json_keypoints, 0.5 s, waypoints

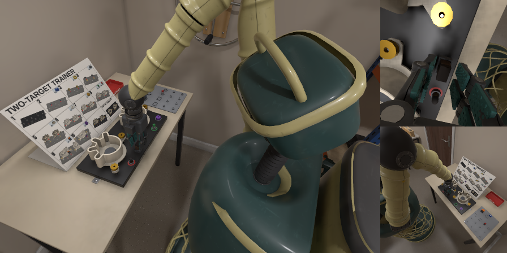R 521 -67 78, -1 0 -100, -98 -22 0, 35. Base. Camera 101 324 737, 31 -64 -70, -85 -51 9
{"arm": {"points": [521.2, -67.7, 198.4, 547.2, -61.5, 78.2, 493.8, -73.5, 78.5]}, "base": [0.0, 0.0, 0.000]}

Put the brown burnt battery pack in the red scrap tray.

{"arm": {"points": [521.2, -67.8, 188.9, 547.5, -61.5, 68.8, 494.1, -73.4, 69.0]}, "base": [0.1, 0.0, 0.000]}
